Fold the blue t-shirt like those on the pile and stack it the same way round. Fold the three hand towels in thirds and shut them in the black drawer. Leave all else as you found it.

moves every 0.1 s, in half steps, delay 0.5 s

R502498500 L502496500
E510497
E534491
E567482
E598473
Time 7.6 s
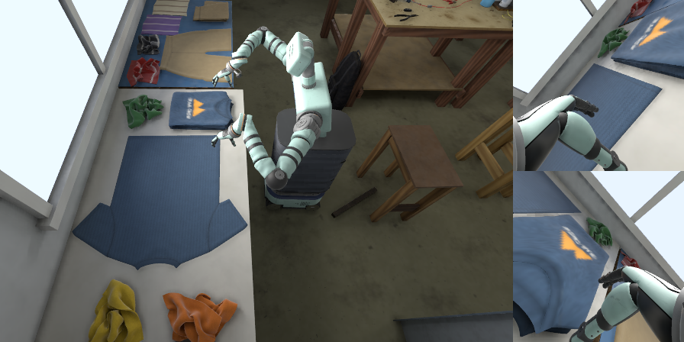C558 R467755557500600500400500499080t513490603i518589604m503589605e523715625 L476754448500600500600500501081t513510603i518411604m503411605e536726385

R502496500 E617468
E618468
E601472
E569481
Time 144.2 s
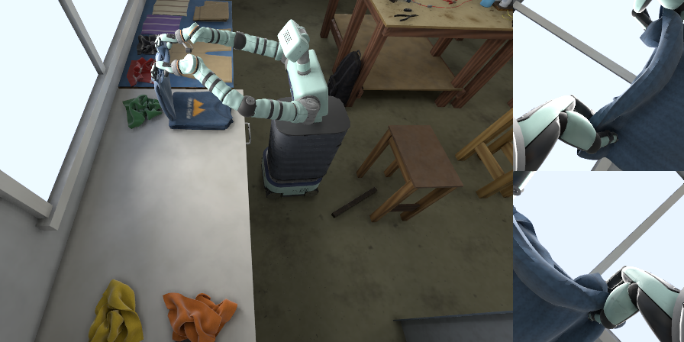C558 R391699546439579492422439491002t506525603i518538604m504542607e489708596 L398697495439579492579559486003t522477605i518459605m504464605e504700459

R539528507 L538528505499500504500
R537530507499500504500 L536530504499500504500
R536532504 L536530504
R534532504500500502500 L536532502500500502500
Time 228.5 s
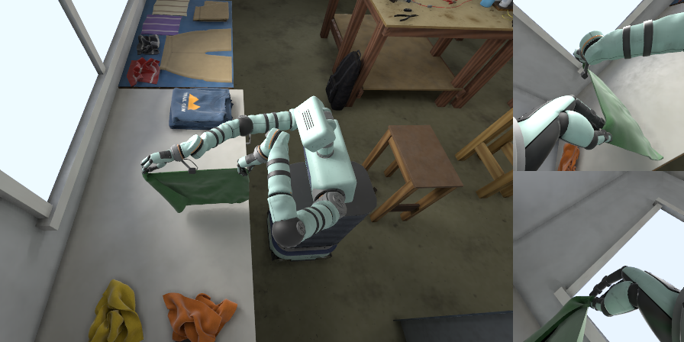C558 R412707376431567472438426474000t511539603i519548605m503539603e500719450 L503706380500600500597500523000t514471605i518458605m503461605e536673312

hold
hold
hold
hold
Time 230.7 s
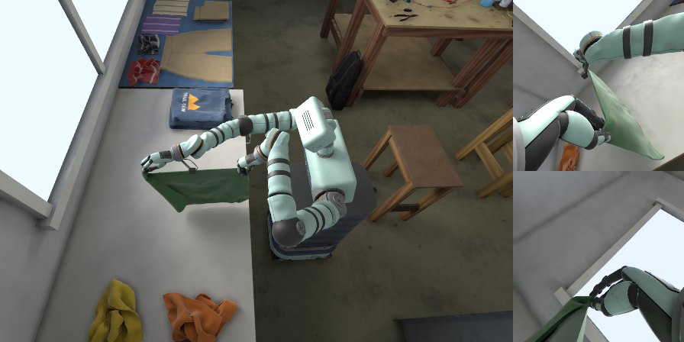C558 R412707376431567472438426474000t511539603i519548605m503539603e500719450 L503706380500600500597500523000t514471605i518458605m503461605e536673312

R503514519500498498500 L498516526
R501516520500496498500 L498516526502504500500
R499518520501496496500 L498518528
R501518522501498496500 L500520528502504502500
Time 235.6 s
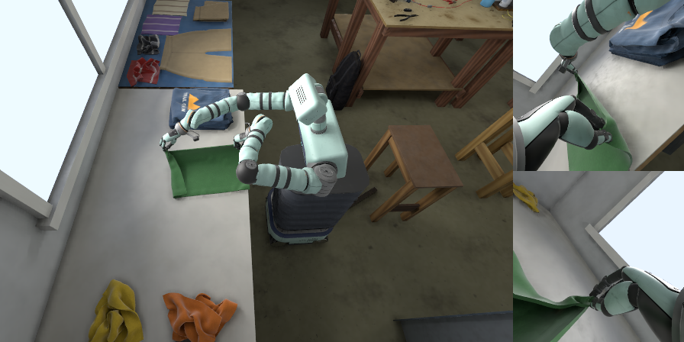C558 R406758439465591480421459455000t511539603i519548604m503539603e498735503 L496756447500600500600500508000t514471605i518458605m503461605e507702375

hold
R503502507 L501504504500502500500
R502508516502498498500 L498510514500504500500
R501512520503496496500 L495514518500506500500
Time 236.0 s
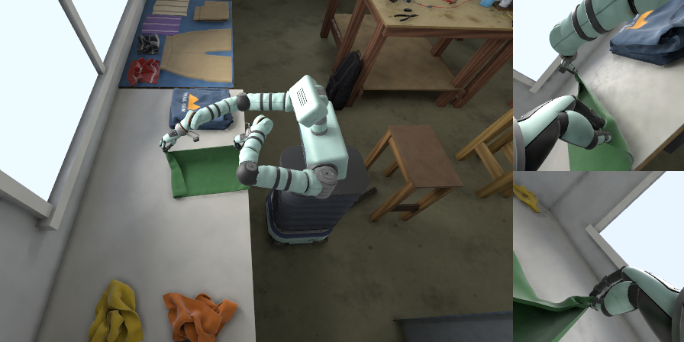C558 R407757439464591480421459455000t511539603i519548604m503539603e498735504 L496756446500600500600500508000t514471605i518458605m503461605e507702376

R499514520503496496500 L497514518500506500500
R497514520503496496500 L497514518502506500500
R497514520503498496500 L497516520502508500500
R499516520503498496500 L497518520500508500500
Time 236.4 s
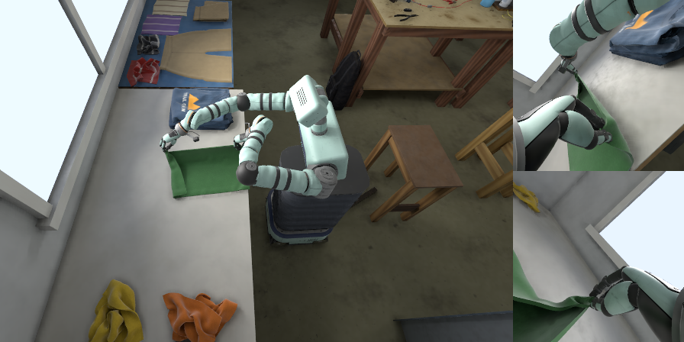C558 R407758440465591480421460454000t511539603i519548604m503539603e498735505 L496757447500600500600500507000t514471605i518458605m503461605e507703377

R499516522503496494500 L497518520500508502500
R499516522503496494500 L497518522502508502500
R499518522503496494500 L495520519502506500500
R497518520505498495500 L495522519500506500500
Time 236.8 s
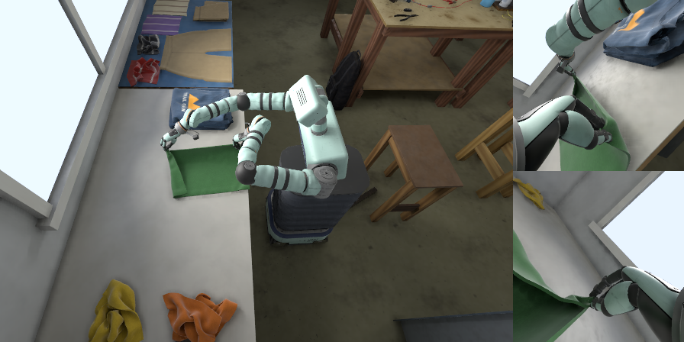C558 R406762444468593481421463452000t511539603i519548604m503539603e498736506 L494761451501600500600499504000t514471605i518458605m503461605e506707379

R497520520505498497500 L497520522500508500500
R497518518505498497500 L497518520502508500500
R499518518503498494500 L497516518502506500500
R500516516503498494500 L498516516500506500500
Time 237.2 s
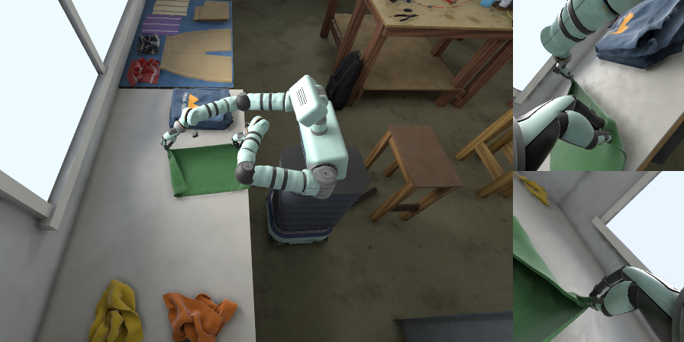C558 R405766449472594482421466449000t511539603i519548604m503539603e499736506 L493765456500600500600500498000t514471605i518459605m503461605e505712382

R498516516505498497500 L498516516500506502500
R498516516505500497500 L500514516502506502500
R500512514505500497500 L500512512502504500500e501528506
R501504506 L501506506
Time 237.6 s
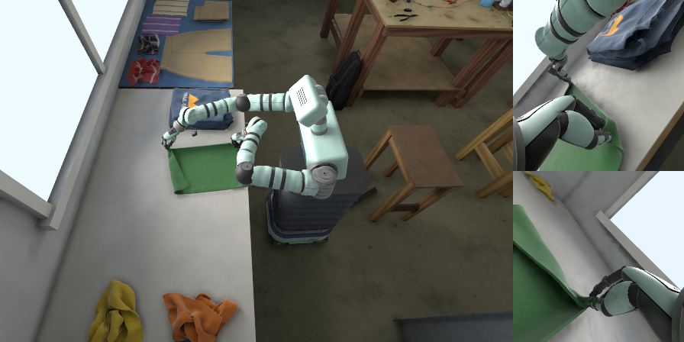C558 R403771454476596484421471447000t511539603i519548604m503539603e498737504 L492771460501600500600499493000t514471605i518459605m503461605e505718385

R504500501 L502500502500502500500
R506498499500500500500
hold
L502496498
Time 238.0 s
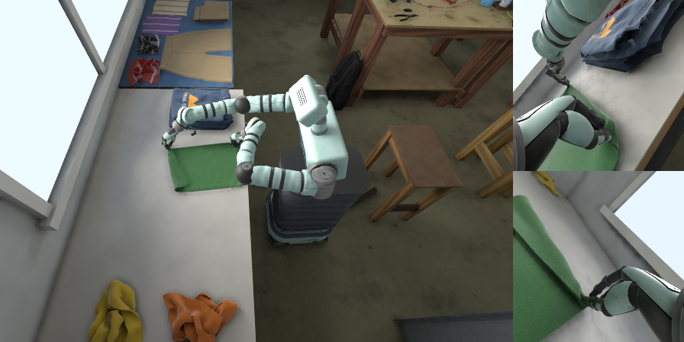C558 R402776458480597486420475445000t511539603i519548604m503539603e498737501 L490775464500600500599500488000t514471605i518459605m503462605e506722388

hold
hold
R506498501 Lt503466482i496522488m501508495
Lt501483492i499506496m500495499
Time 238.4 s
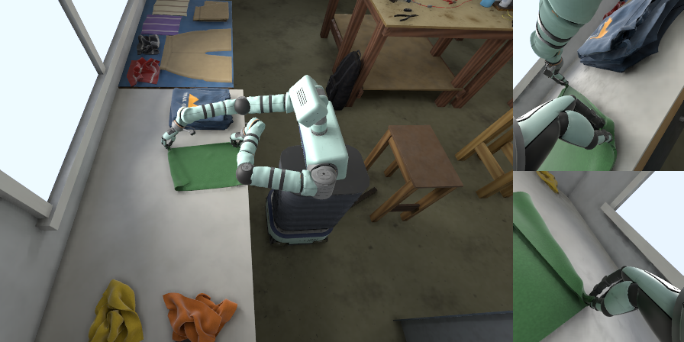C558 R401777459481597487420476445000t511539603i519548604m503539603e498737499 L490776465501600500599499487000t514471605i518459605m503462605e506724388

Lt499505499i500485501m500481501
Lt498513500i500484500m500478501
Lt498517500i499480499m500481500
Lt499511500i499488499m500491500
Lt500504500i499495500m500498500
hold
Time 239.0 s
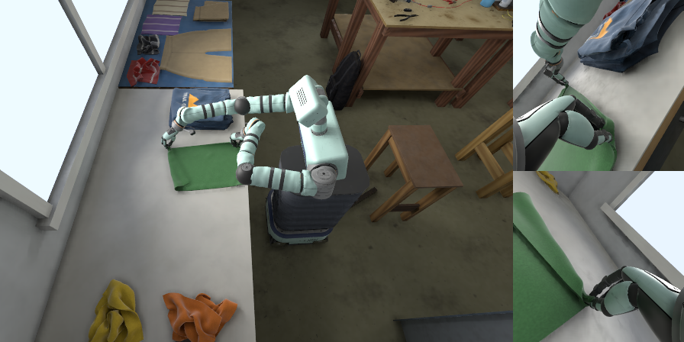C558 R401777459481597486420476445000t511539603i519548604m503539603e498737499 L490776465501600500599499487001t514471605i518457606m504457605e506724388

Li500501500
hold
hold
hold
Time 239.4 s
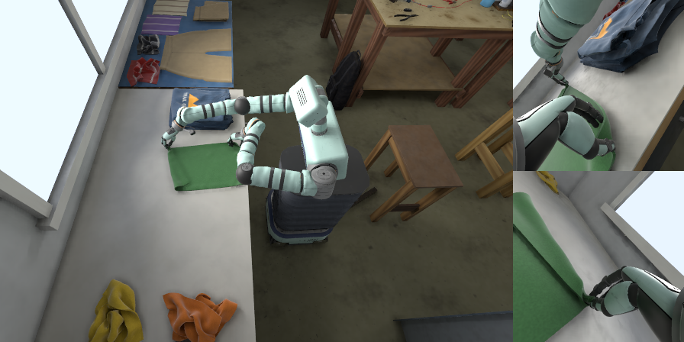C558 R401777459481597486420476445000t511539603i519548604m503539603e498737499 L490776465501600500599499487035t512484604i518437605m503437605e506724388

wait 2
L502476498
L502454500
L502448500
L502454498
L499462494500498500500
L493468491500496500500
L487472482500496502500
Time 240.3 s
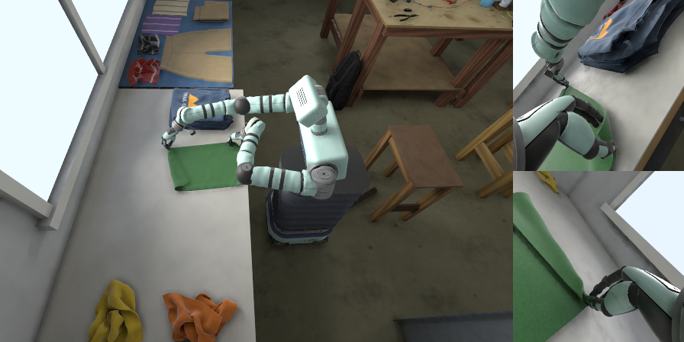C558 R401777459481597486420476445000t511539603i519548604m503540603e498737499 L490774465501600500599499487034t513484605i517438605m503438605e506723388

L478474470500496502500
L469476461502494502500
L460478454502494502500
L453480449500494502500
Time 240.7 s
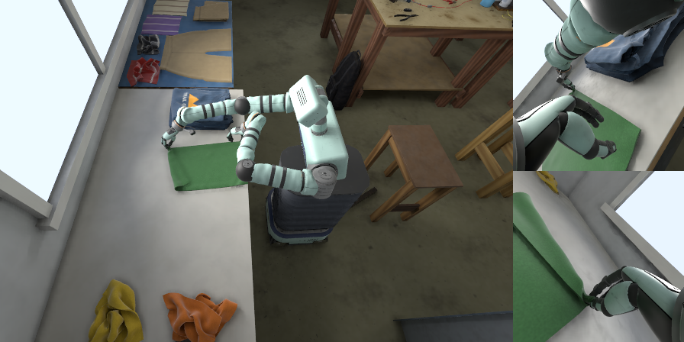C558 R401777459481597486420476445000t511539603i519548604m503540603e498737499 L490764465501600500599500488034t513484605i517438605m503438605e506716388

L452482444500494502500
L450486442500494502500
L450488442500494502500
L452490444500496502500
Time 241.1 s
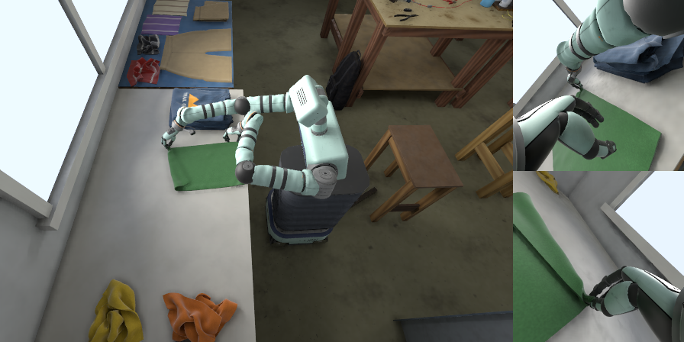C558 R401777459481597486420476445000t511539603i519548604m503540603e498737499 L485759459499600501600501491034t513484605i517438605m503438605e505713382

L455494449500496502500
L456496453500494502500
L456496455500494502500
L458496457500496502500
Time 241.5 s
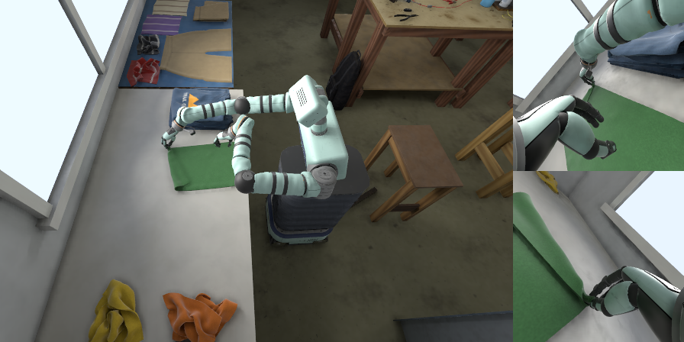C558 R401777459481597486420476445000t511539603i519548604m503540603e498737499 L474756448498600501600502496034t513484605i517438605m503438605e505713372

L460498456500496502500
L460500458500496502500
L458502457500496502500
L460504458500496502500
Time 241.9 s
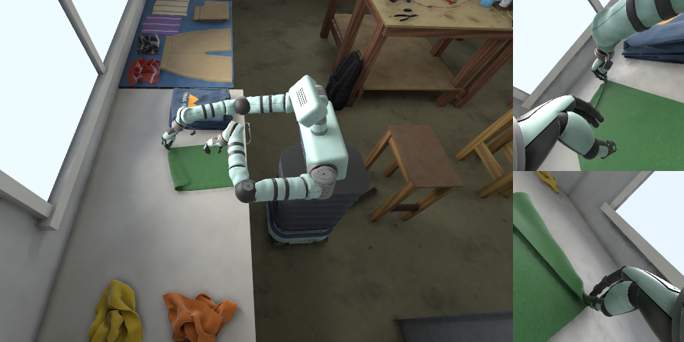C558 R401777459481597486420476445000t511539603i519548604m503540603e498737499 L463755436497600501600503499034t513484605i517438605m503438605e506715363

L461504460500496502500
L463506462500496502500
L465508462
L467506465500496502500
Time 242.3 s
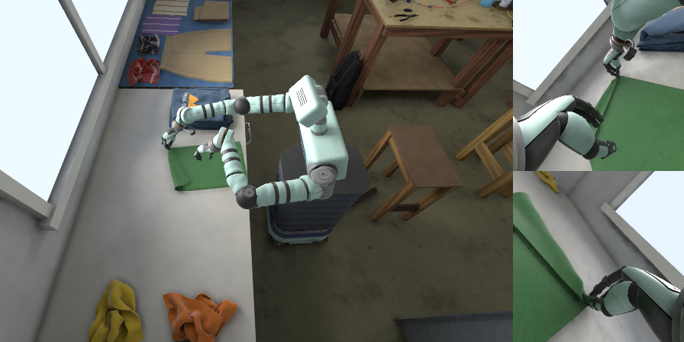C558 R401777459481597487420476445000t511539603i519548604m503540603e498737499 L453755427496600501600504503034t513484605i517438605m503438605e508717358

L467508467
L468510469500496500500
L474510472
L486504484500498502500
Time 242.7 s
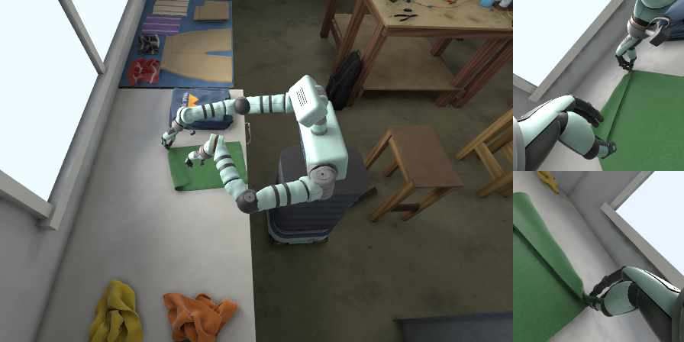C558 R401777459481597487420476445000t511539603i519548604m503540603e498737499 L444757418496600500600504505034t513484605i517438605m503438605e508720355

L497498495
hold
hold
L492500497500492500500t500498500i500502500m500502500
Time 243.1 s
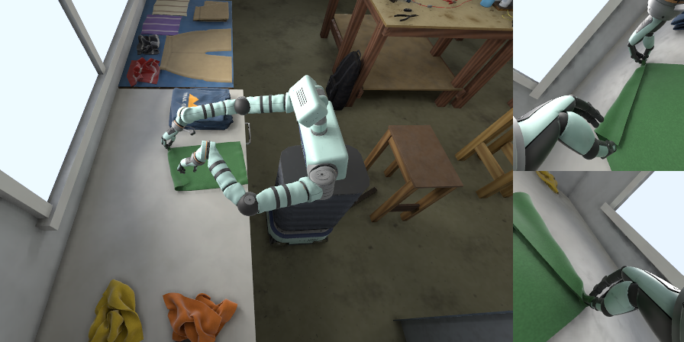C558 R401777459481597487420476445000t511539603i519548604m503540603e498737499 L436759411496600500600504508034t513484605i517438605m503438605e509722354

L485504494500482500500t500494499
L481508493500478500500t500498500i500501500
L481514495500476502500
L484522496500474502500
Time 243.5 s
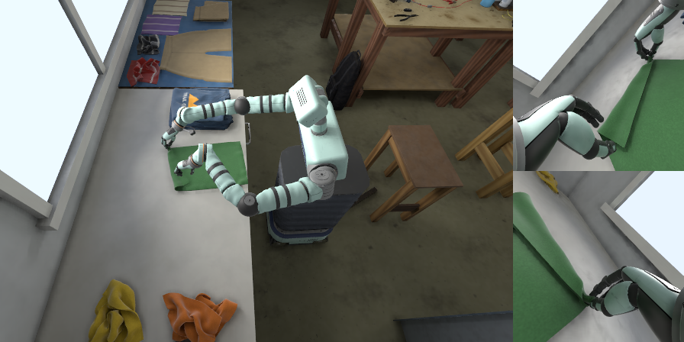C558 R401777459481597487420476445000t511539603i519548604m503540603e498737499 L434760408495600500599505509034t513484605i517438605m503438605e509722354

L486530496500472500500
L490532497500472500500
L494532497500476502500
L498534498500486502500
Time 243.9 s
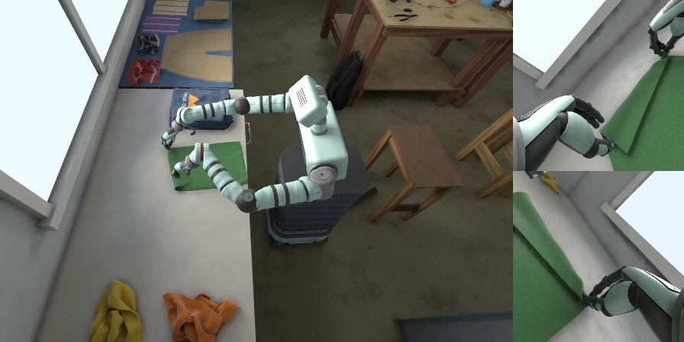C558 R401777459481597487420476445000t511539603i519548604m503540603e498737499 L430762407496600500597504522029t513481604i517439605m503439605e508723357

L500536500
L502522500
L502506500
hold
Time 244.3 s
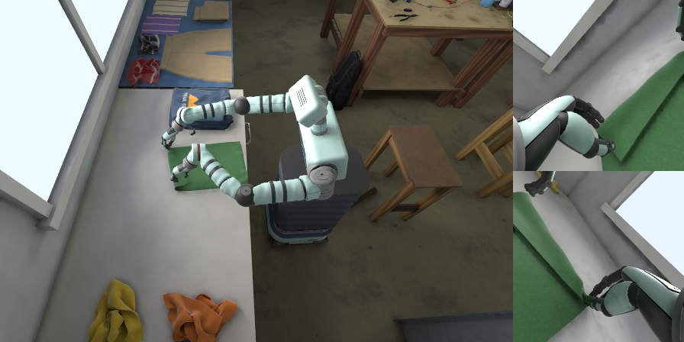C558 R401777459481597487420476445000t511539603i519548604m503540603e498737499 L427769406496600499591504542030t513482605i517439605m503439605e506725365

hold
hold
L502498498
L502502498
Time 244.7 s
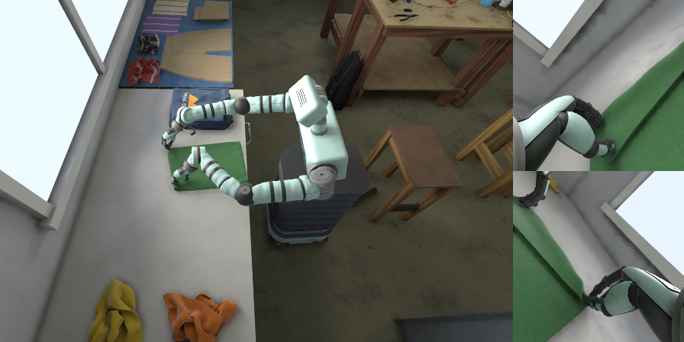C558 R401777459481597487420476445000t511539603i519548604m503540603e498737499 L426776406495600499589505545030t513482605i517439605m503439605e506729367

L504504501
L504502501
L502502498
L502502498
L502502498
hold
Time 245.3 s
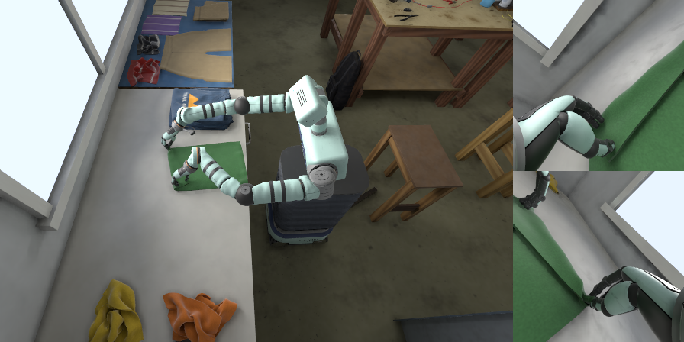C558 R401777459481597487420476445000t511539603i519548604m503540603e498737499 L426776406495600499589505545030t513482605i517439605m503439605e506730368

L502502500
hold
L502502498
Li501500501
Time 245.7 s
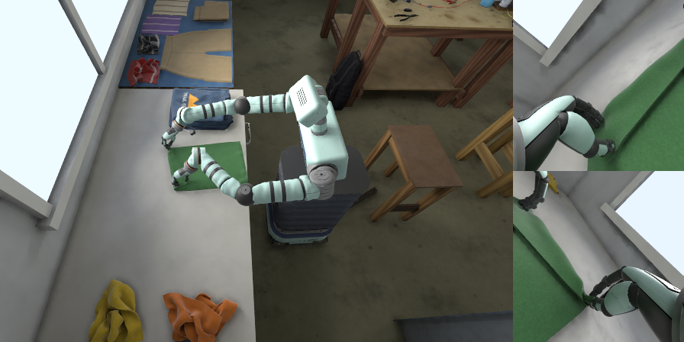C558 R401777459481597487420476445000t511539603i519548604m503540603e498737499 L426777406495600499589505545030t513482605i517439605m503439605e506730368

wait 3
Lt500497500i500505500m500503500
Lt500495500i500507500m500505500
Li500508499m500505500
Lt500495500i500508499m500505500
Lt500495500i500507500m500505500
Lt500494500i500506500m500505500
